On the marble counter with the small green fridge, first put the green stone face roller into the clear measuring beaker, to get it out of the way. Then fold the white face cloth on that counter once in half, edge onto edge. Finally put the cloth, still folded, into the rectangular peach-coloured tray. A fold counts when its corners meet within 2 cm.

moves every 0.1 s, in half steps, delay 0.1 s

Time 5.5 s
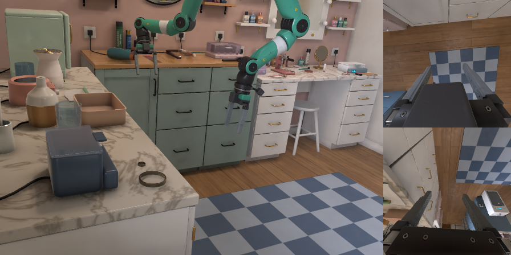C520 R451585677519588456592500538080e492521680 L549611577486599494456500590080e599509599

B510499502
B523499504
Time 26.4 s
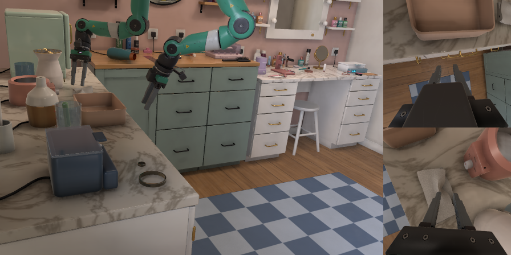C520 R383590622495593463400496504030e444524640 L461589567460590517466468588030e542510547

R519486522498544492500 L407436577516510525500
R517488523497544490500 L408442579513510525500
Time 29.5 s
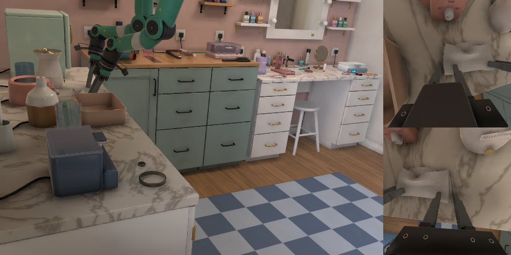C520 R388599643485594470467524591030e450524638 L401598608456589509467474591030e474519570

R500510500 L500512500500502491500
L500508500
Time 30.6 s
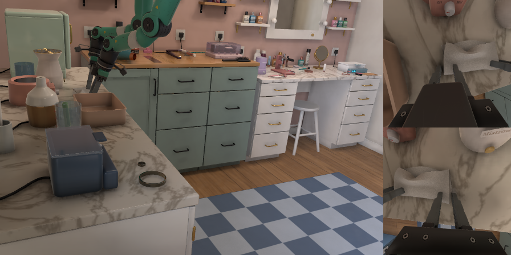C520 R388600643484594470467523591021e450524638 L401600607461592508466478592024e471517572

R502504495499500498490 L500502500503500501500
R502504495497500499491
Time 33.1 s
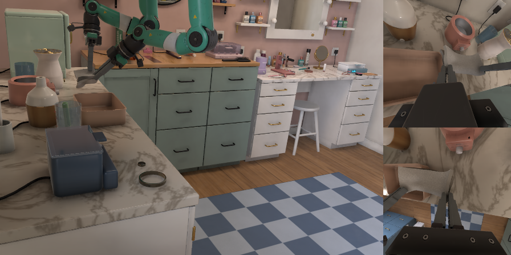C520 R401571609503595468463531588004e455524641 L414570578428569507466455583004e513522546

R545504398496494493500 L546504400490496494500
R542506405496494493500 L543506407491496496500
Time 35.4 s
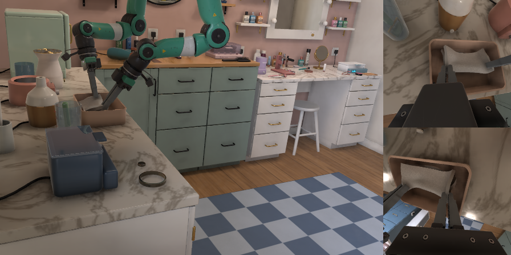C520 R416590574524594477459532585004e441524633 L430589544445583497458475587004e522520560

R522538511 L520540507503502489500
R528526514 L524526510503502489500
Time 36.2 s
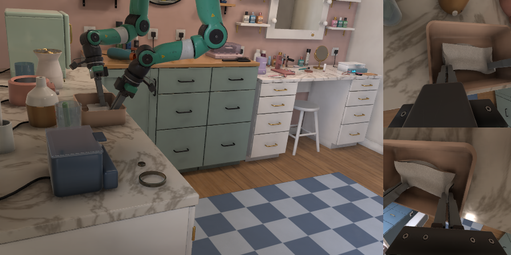C520 R421597577523594476459532585004e444524636 L435596546452588500457476587004e520520559

hold
R504502503500500500516 L503502501502500499516
hold
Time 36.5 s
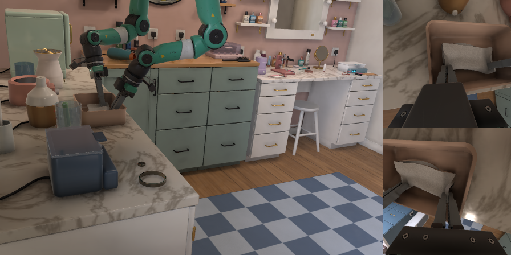C520 R421597577523594476459532585004e444524636 L435596546452588501457476587010e520521559

L503502501500500500500
L500500500
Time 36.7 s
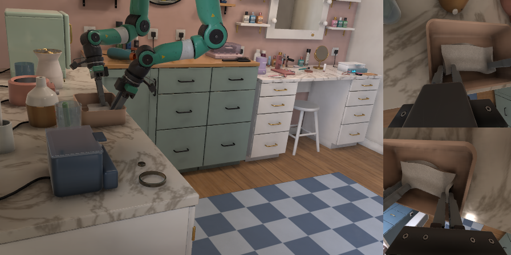C520 R422597577523594476459532585013e444524636 L435596546452588501457476587020e520521559

hold
R500500500
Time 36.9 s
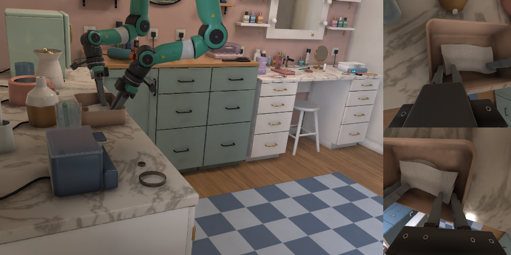C520 R422597577523594476459532585020e444524637 L435596546452588501457476587020e520521559

R500498500 L500498500
R500486500 L498486501499500503500
R499470498499500498500 L498468501497498506500
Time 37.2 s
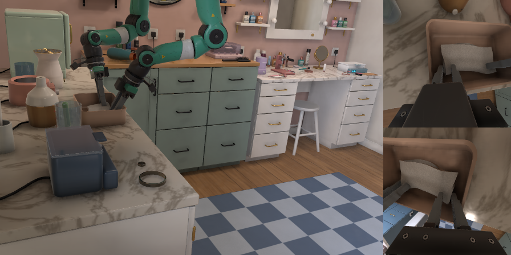C520 R422597577523594476459532585020e444524636 L435596546452588501457476587020e520521559

R500448500 L498446501493496513500
R498432501497500499500 L501430497492496518500
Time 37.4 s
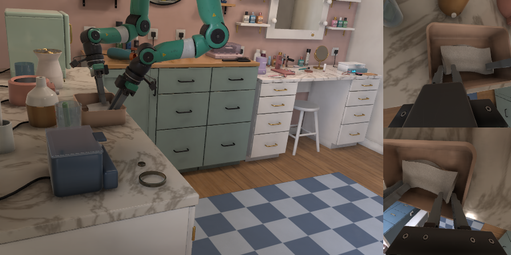C520 R422594577524594476459532585020e444524637 L435593546450587499457476587020e521520559

R500416509497500499500 L505414493493494520500
R500408516 L512406489493494520500
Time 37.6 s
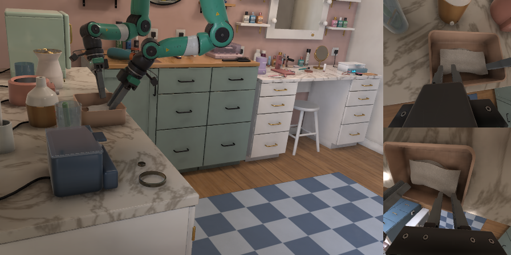C520 R422587577524594475459533585020e445524637 L435587546446584496458476587020e525519559

R500410521 L515408485493496517500
R501420522 L517418484492496515500
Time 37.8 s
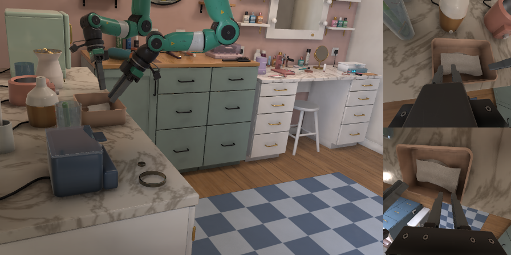C520 R422579579524594474459534585020e446524639 L436578545441581494457476587020e530517560

R500436521 L515434485495496512500
R501450518499500498500 L512448489497498511500
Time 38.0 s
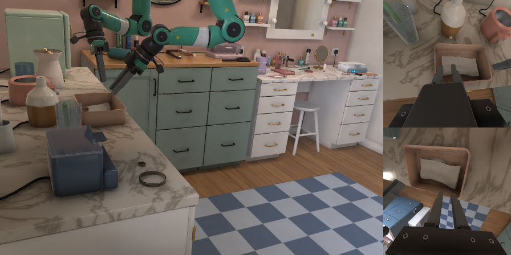C520 R422572581524594474459534585020e446524639 L438571544438578491458476587020e534514562

R501470511 L508468494
R500486504 L503486496
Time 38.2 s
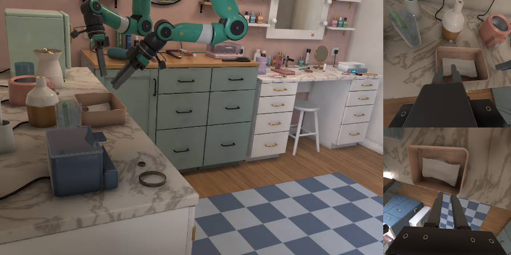C520 R422568582524594474459534585020e447524639 L439567543436576490458475587020e537513564

hold
hold
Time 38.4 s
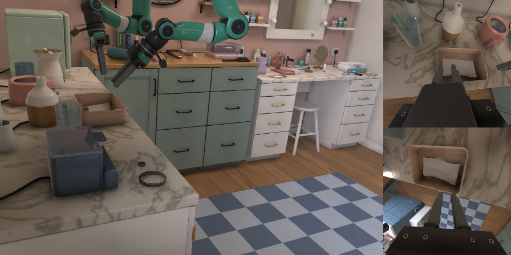C520 R422567582524593474459534585020e447524639 L439566543435576490458475587020e537512565

hold
hold
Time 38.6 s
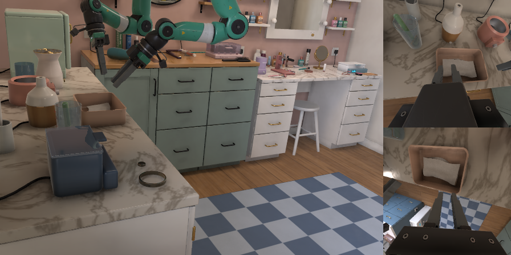C520 R422567582524593474459534585020e446524639 L439566542435575490458475587020e537512565

hold
hold
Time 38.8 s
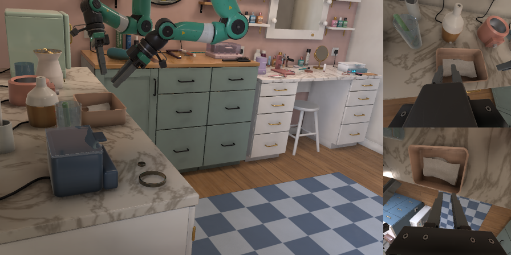C520 R422567582524593474459534585020e446524639 L439566542435575490458475587020e537512565

hold
hold
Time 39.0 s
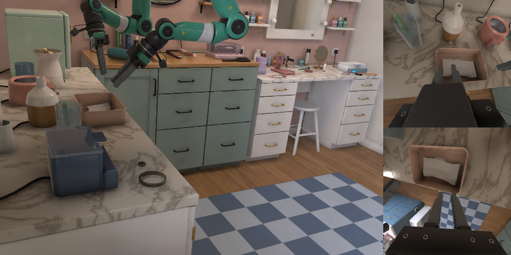C520 R422567582524593474459534585020e446524639 L439566542435575490458475587020e537512565

hold
hold
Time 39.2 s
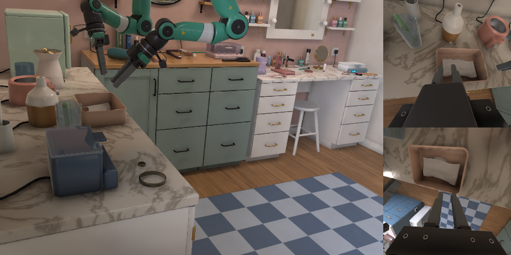C520 R422567582524593474459534585020e446524639 L439566542435575490458475587020e537512565

done
